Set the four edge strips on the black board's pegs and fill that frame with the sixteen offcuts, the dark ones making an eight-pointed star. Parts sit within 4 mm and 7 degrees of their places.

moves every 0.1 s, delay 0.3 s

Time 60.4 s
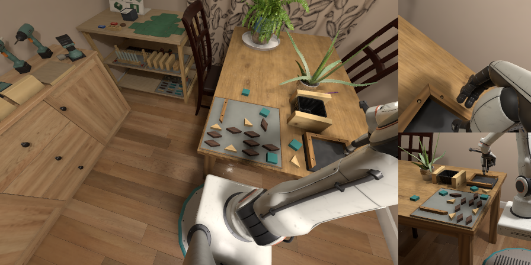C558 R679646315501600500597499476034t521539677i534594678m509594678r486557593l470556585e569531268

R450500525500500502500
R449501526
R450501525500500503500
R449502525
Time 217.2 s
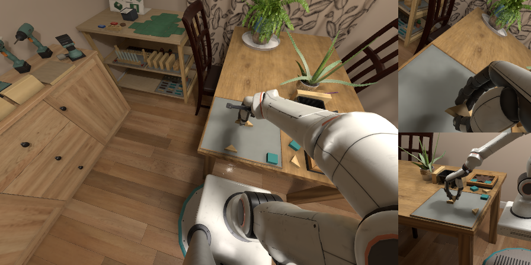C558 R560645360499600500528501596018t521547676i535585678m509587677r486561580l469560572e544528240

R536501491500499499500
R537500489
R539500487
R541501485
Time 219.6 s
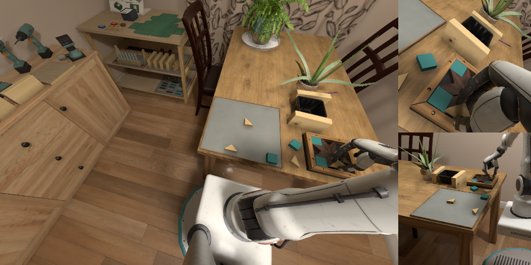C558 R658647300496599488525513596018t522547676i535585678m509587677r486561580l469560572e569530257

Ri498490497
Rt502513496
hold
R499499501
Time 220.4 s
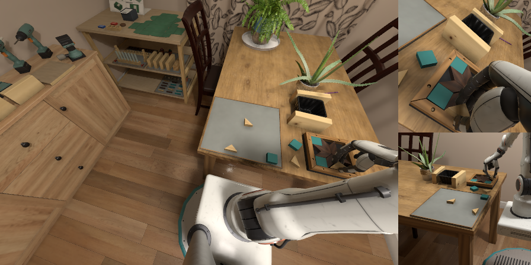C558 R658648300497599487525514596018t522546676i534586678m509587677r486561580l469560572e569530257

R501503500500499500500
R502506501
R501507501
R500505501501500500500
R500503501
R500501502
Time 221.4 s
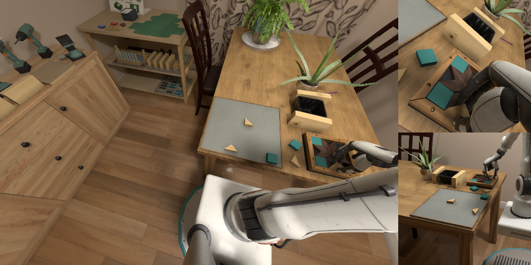C558 R659651301497599488524513596018t522546676i534585678m509586677r486561580l469560572e571531258

R498502496509500497500m500494498
R498502496507500498500
R498502498504500499500
hold
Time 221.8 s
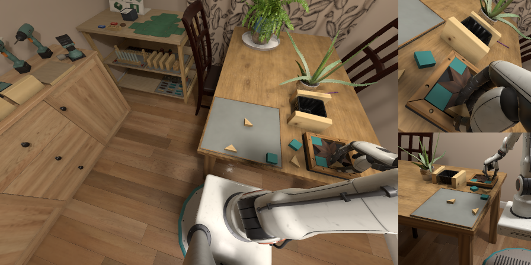C558 R660651301498600493524508597018t522546676i534585678m509586677r486561580l469560572e572531257

hold
R498501500
R497502499t502514496i498491497m500495498
Rt501504499i499497499m500498499
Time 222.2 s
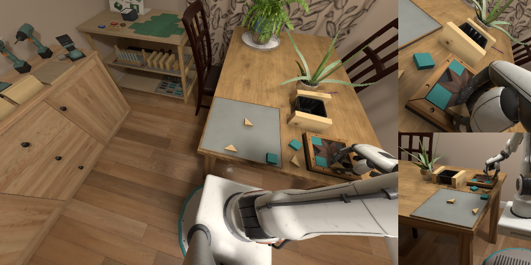C558 R660651301500600502524498597018t522547676i535585678m509587677r486561580l469560572e571531256

Rt501499500i500501500m500501500
Rt501498500i500501500
Rt501497500i500501500m500501500
Rt500497500i500502500m500502500
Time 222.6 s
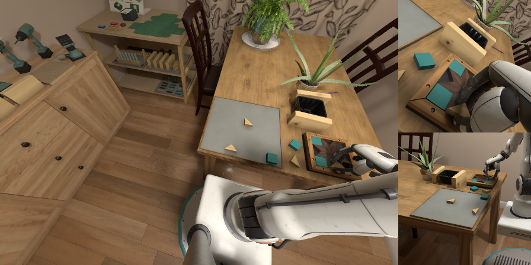C558 R659651301500600501524499597018t521547676i535586678m509588678r486561580l469560572e571530256

Rt500493501i500507500m500506500r500499502l500499502
Rt500491501i499510500m500507500r500496505l500500504
Rt500490501i499509500m500504500r500497509l500498505
Rt500491501i499502500m500501500r500500506l501497508
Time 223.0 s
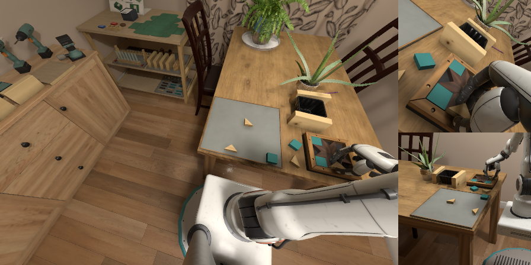C558 R659651301500600502524498597023t521545676i535588678m509591678r486561580l469560572e571530256

Rt500492501m500499500r500500504
Ri500498500r500500503l501500502
Rr500499504l501500502
Ri500499500r500500503
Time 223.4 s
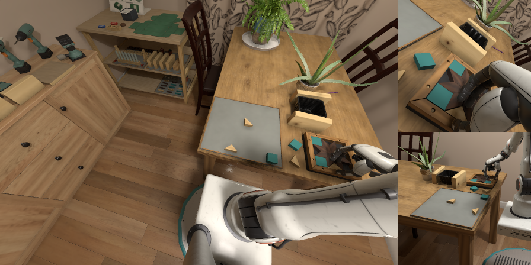C558 R659651301500600501524499597036t521539676i534596678m509596678r486558588l469557580e571530256

Rt500495502r500500503
R499501499l500499502
R499496499t500496501
R499490499
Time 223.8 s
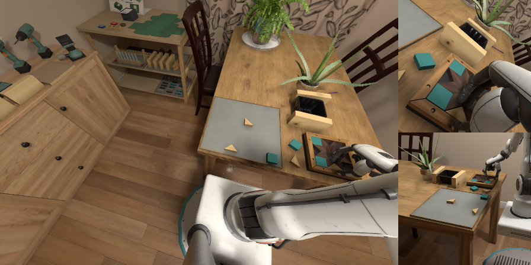C558 R659651301500600501524499597037t521537676i534595678m509595678r486557592l470556583e571530256

R500483500t500504499
R500482499t500505499
R500488499
Rt500502500
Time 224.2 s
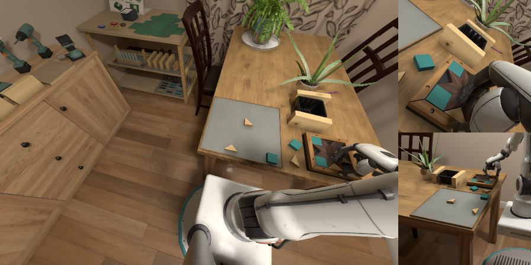C558 R659648300500600501524499597041t521533677i534595678m509595678r486557594l469555585e569530256

hold
hold
hold
B500495500
B499486500
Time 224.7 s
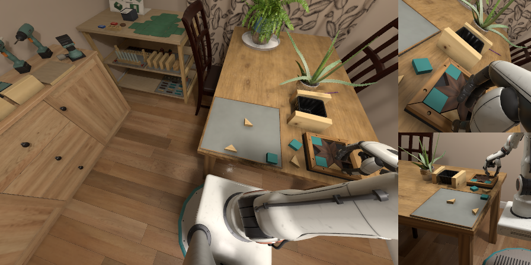C558 R659644300500600501524498597036t521538677i534595678m509595678r486557594l469555585e567529255

B498476500
B498467500
B498458500
B497450500
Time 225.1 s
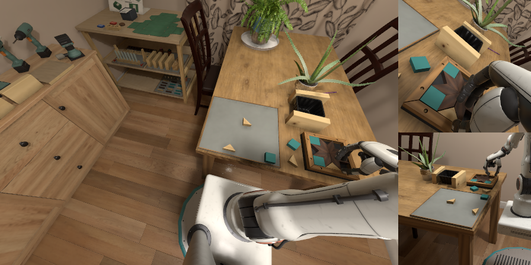C558 R659644300501600501524499597035t521538677i534595678m509595678r486557594l469555585e566529255

B496443500
B496439499
B496434499
B496432500
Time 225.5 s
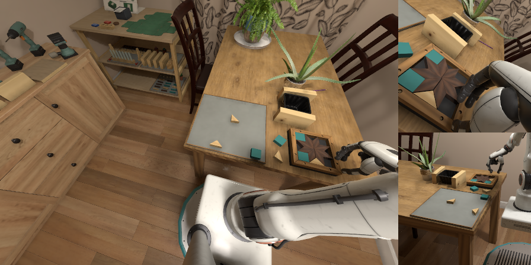C558 R659644300500600501524499597035t521538677i534595678m509595678r486557594l469555585e564529256

B496432500
R499499500 B496432499
B496435499
B496439500
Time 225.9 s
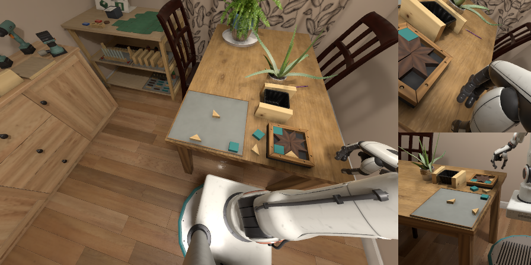C558 R659644300500600501524499597035t521538677i534595678m509595678r486557594l469555585e564529256

B496443500
B497449500
B497456500
B498465500
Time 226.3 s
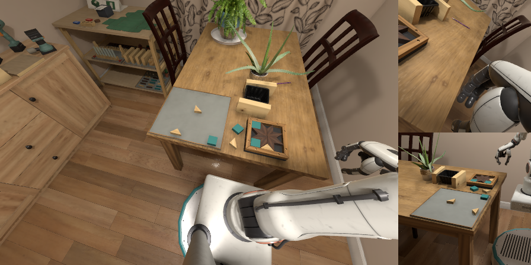C558 R659644300500600502524498597035t521538677i534595678m509595678r486557594l469555585e564529256

B498474500
B499484500
B500493500
hold
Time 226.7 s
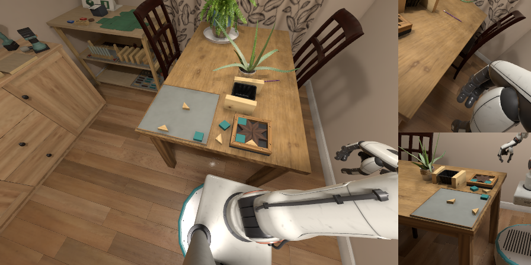C558 R659644300500600502524498597035t521538677i534595678m509595678r486557594l469555585e567529255

hold
hold
hold
R489499503500496500500t500496500i500504500m500504500
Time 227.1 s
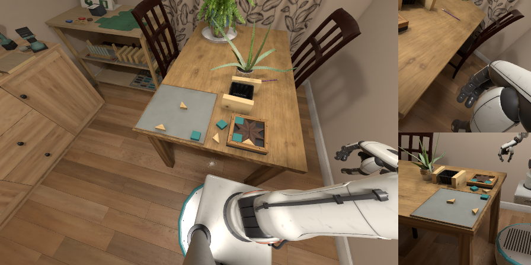C558 R659644300500600502524499597035t521538677i534595678m509595678r486557594l469555585e567529255

R477499508500491500500
R466499512500487500500
R457499516500484500500
R452499517499482500500
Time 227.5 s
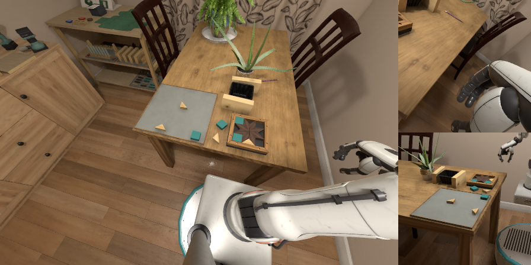C558 R656644301500600501520499598040t521536677i534597678m509597678r486557594l469555585e566529255

R451500517499481501500
R451501516500481501500
R453501516500481501500
R453500517500481501500
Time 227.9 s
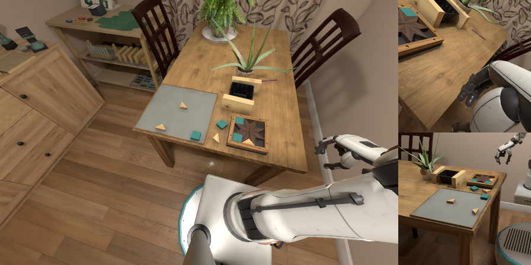C558 R638644308501600500495500600043t521534677i534599678m509599678r486557594l469555585e558528255

R453500517500481502500
R452500517500481502500
R453499517500482502500
R452499518500481502500
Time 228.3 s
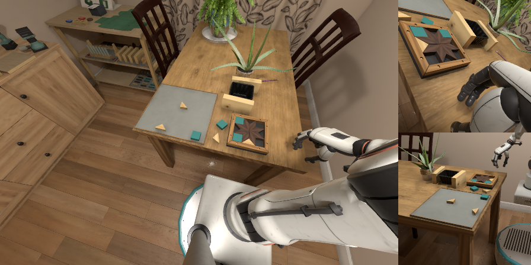C558 R617645315502600500467501595043t521534677i534599678m509599678r486557594l469555585e550527254

R453499517501481502500
R453499516501482502500
R453499515500482502500
R453499515500481502500
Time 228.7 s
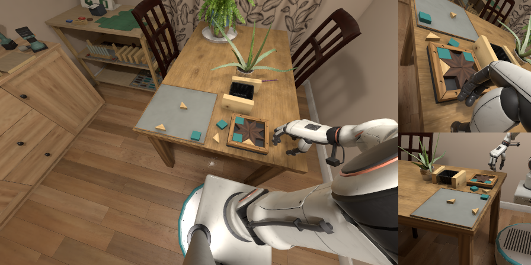C558 R597644322502600499442501581043t521534677i534599678m509599678r486557594l469555585e545527252

R451499516501481502500
R450500516501481502500
R451500517501481502500
R452500518501481502500
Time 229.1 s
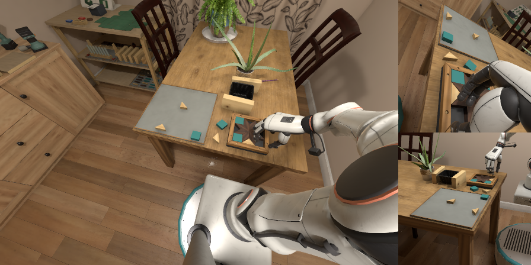C558 R577644329501600499422502562043t521534677i534599678m509599678r486557594l469555585e543527250

R454499517501482502500
R452499517501482502500
R454500517501482502500
R455503516501483502500
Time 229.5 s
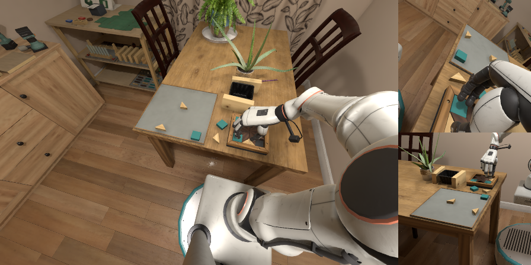C558 R556644336502600499407502537043t521534677i534599678m509599678r486557594l469555585e545527251

R456506515501483502500
R466509511501486502500
R479511507501491502500
R490508503501496502500
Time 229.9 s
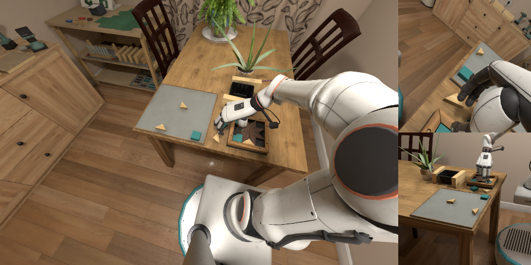C558 R536645343502600499401502511043t521534677i534599678m509599678r486557594l469555585e548527258

hold
R500499500500500502500
hold
R501500500
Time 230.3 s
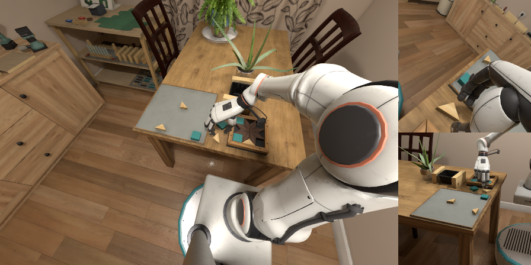C558 R527649346501600500400501499043t521534677i534599678m509599678r486557594l469555585e548528266

R500500499
R497504496501500500500
R494509492
R493514491
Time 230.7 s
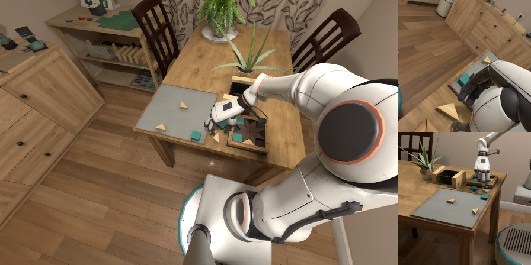C558 R527649346500600500400500499043t521534677i534599678m509599678r486557594l469555585e548528267

R495516493
R497516495
R499513497
R500510499
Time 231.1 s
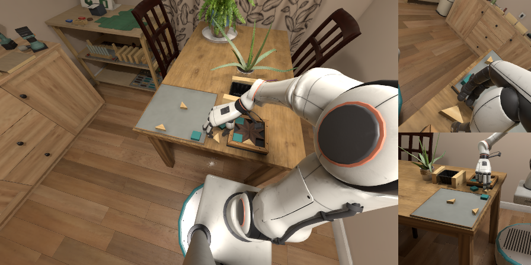C558 R525654344500600500400500499043t521534677i534599678m509599678r486557594l469555585e548528267

R500508499
R500504500
hold
hold
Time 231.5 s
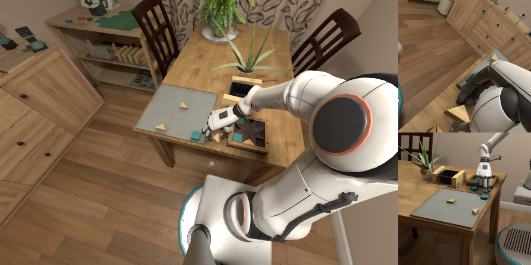C558 R524660343500600500400500499043t521534677i534599678m509599678r486557594l469555585e548529270

R501499499t500505500i500497500m500497500
Rt500507500i500494500m500495500
Rt500506500m500495500
Rt500505500i500494500m500495500
Rt500505500i500494500m500495500
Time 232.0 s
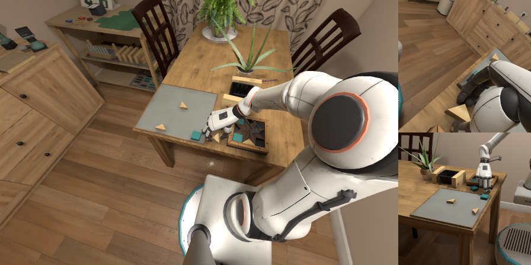C558 R524660343500600500400500499039t521537677i534597678m509597678r486557594l469555585e548529271

Rt500504500i500494500m500495500
Rt500505500i500494500m500495500
Rt500500499i500494500m500495500
Rt500505498i499498499m500499499r500500499l501500499
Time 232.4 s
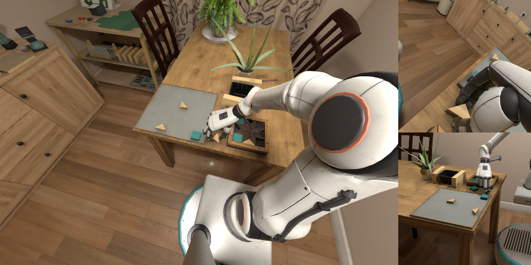C558 R524660343500600500400500499024t522544677i534589678m509590678r486557594l469555585e548529271

Rt501513497i499496498m500497498r500500496l501501497
Rt502520495i498494497m500494497l501501496
Rt502519495i498491497m500492497r500500496l501501496
R500498500i498489497m500491497r500500496l501501496
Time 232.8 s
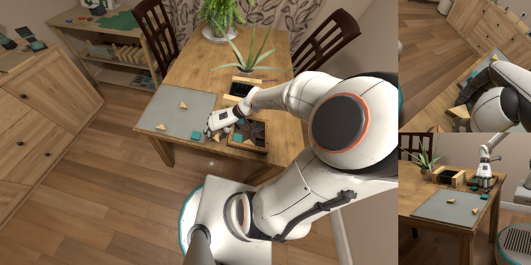C558 R524660343500600500400500499021t521543677i534585679m509587678r486557594l470555585e548529271

R501493500r500500496
R501487499r500501496l500501497
R501478499m499491496r500501496l500500497
R500474499r499501496l500501497
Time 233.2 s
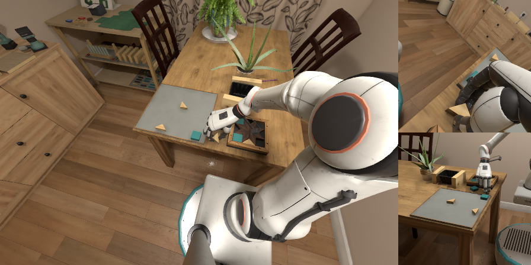C558 R524660343500600500400500499019t522547676i534586678m509588678r486557588l470557579e548529271

R500481500
Rm500492497r499501497l500501497
hold
Rr500502498l500501498
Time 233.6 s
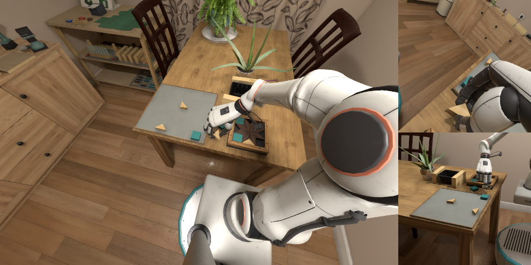C558 R524652343500600501400500499018t522547676i534586678m508587677r486558583l470558575e548528265

hold
hold
Rr500502499
R501500499
hold
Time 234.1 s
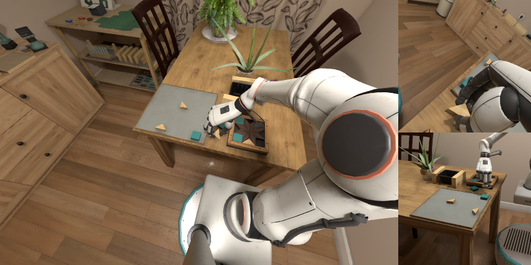C558 R524650343500600500400500499018t522547676i534586678m508587677r486561579l469560572e548528264

R501499499
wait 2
R508492500500501500500
R518485500500503500500
R532485501500505500500
R542490501500506500500
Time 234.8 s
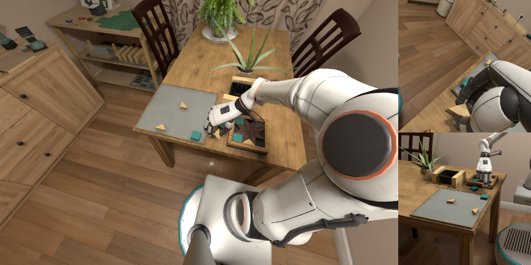C558 R524650343500600500400500499018t522547676i534586678m508587677r486561579l469560572e548528264

R549495501499506500500
R553498502499506499500
R554500502499506499500
R552501502499507498500
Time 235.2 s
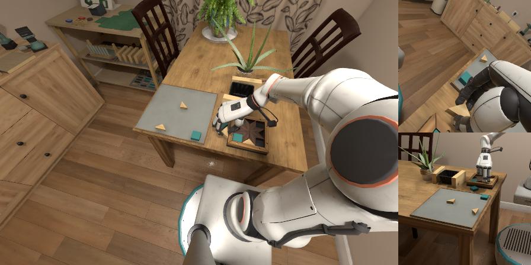C558 R537645343499600501400499505018t522547676i534586678m508587677r486561579l469560572e548527261

R552501502499507495500
R550501502498506492500
R548501502497506490500
R543502502497506490500
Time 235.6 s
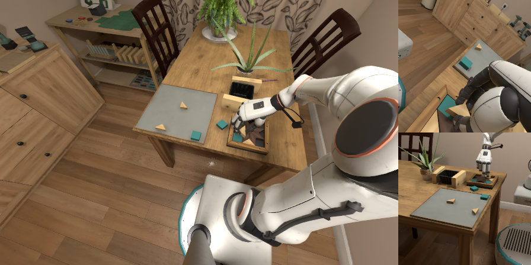C558 R559644344499600501401499515018t522547676i534586678m508587677r486561579l469560572e553528265

R533505502498504492500
R522509501499503495500
R511507500
hold
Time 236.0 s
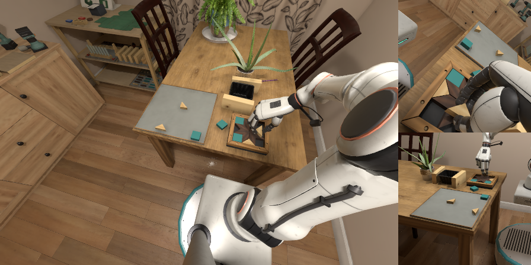C558 R580645345510600497403510524018t522547676i534586678m508587677r486561579l469560572e557529268

hold
hold
R500503500
R499506501
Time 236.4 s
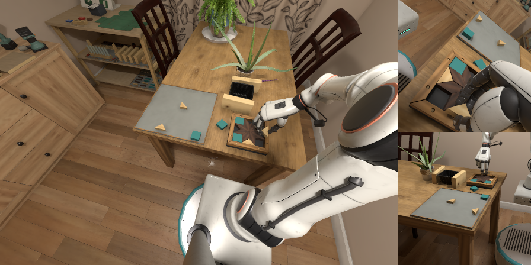C558 R586647345513599496405514527018t522547676i534586678m508587677r486561579l469560572e559530270

R499507501
R499505500
R499503500
R498501500500500501500
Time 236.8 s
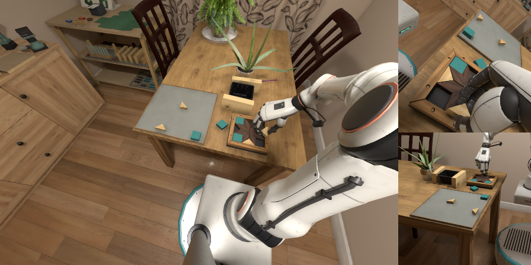C558 R586649346514599496405514527018t522547676i534586678m508587677r486561579l469560572e559530271

R498501500
R498501500500500502500
R500501500501500505500
R503501499502500508500
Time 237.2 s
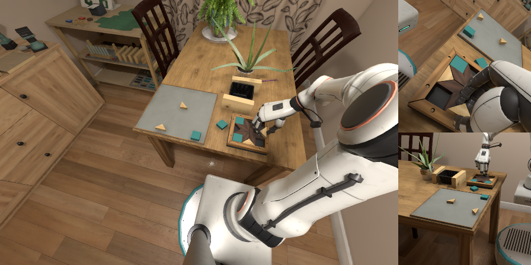C558 R586650346514599496405514527018t522547677i534585678m508587677r486561579l469560572e560530272

R504502499503500509500
R504502499502500508500
R502501499501500504500
hold
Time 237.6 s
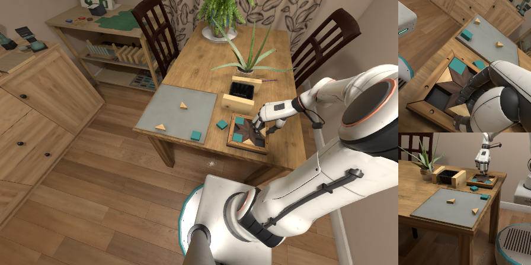C558 R585651346506600497404507527018t522547677i534585678m508587677r486561579l469560572e562531274

Rt500518494i498489496m500493497
hold
hold
R500500499
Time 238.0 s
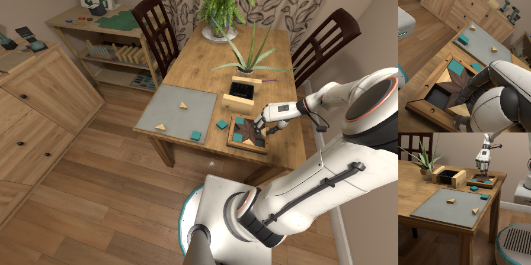C558 R586651346499600499404499527018t522547677i534585678m508587677r486561579l469560572e565532275

R500500498t501513496i498492497m500495498
Rt500504499i499497499m500498499
Rt501499500i500501500m500501500
Rt501499500i500501500
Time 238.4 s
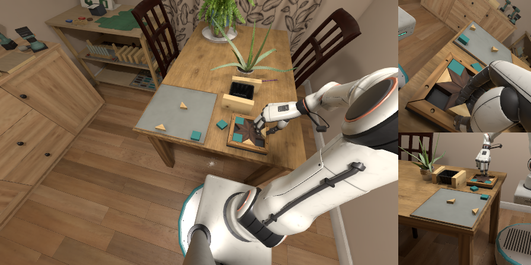C558 R586651346499600499404500527018t521547676i534585678m508587677r486561579l469560572e565532275

Rt500498500i500502500m500502500
Rt500498500i500502500m500502500
Rt500494500i500507500m500506500r500499502l500499502
Rt500492500i500509500m500506500
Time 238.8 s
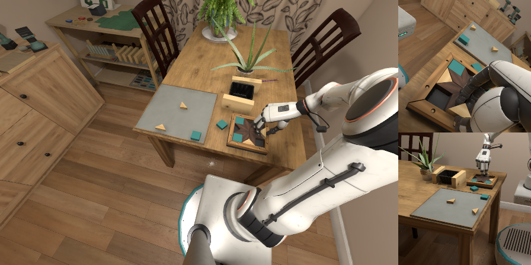C558 R586651346499600499404500527021t521546676i534587678m508589678r486561579l469560572e565532275

Rt501492500i499508499m500504500r500497508l501497507
Rt501494501i499505500m501500500r500498505l501498504
Ri499500500r500496506l501498507
Rt500500501i500497500r500497505l501499506
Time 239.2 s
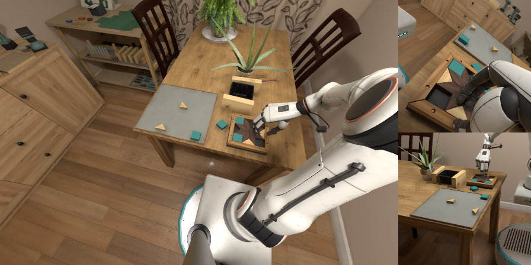C558 R586651346499600499404500527035t521539676i534595678m508596678r486560581l468558574e565532275

Rt500503500l501499505
Rr500500503
Rr500501502l500500501
R499498500t499502499
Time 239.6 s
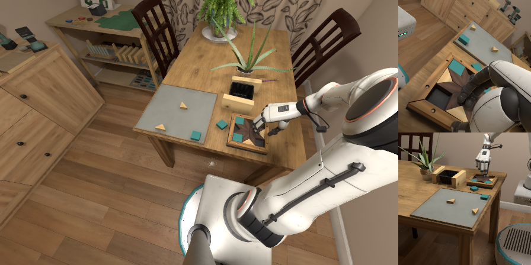C558 R586651346499600499404500527038t522535677i533596678m509595678r486555590l470555583e565532275

R499488500t499503499r500501502
R496479501500501500500
R479483508501507500500t500500501
R461492516501513500500t500496500i500504500m500504500
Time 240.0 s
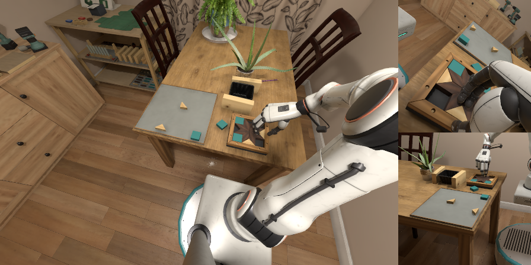C558 R586651346499600499404500527036t522537677i533595678m509595678r486556592l469555584e565532275

R452497519500516499500t500490500i500509500m500509500
R451498520501517499500i500509501m500509501
R448499520502518500500m500505500
R449499520502518501500i500502500
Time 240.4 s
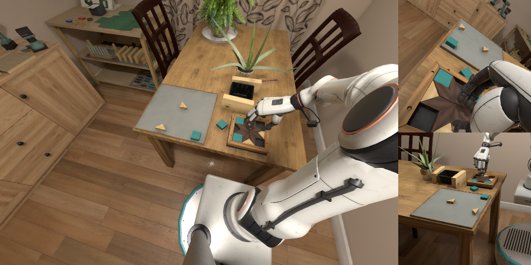C558 R575645351500600499408500539040t521536677i533597678m509597678r486557594l469555584e559529270

R450501519502517501500
R454503517503516501500
R464508513503513501500
R477510508502510501500
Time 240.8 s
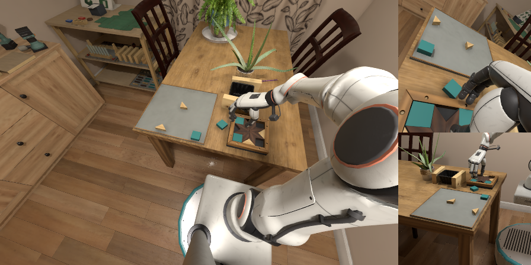C558 R553645360501600498421502562054t521529676i533605678m509604678r486557594l469555584e551527263

R489507503
R496502501502502501500
hold
hold
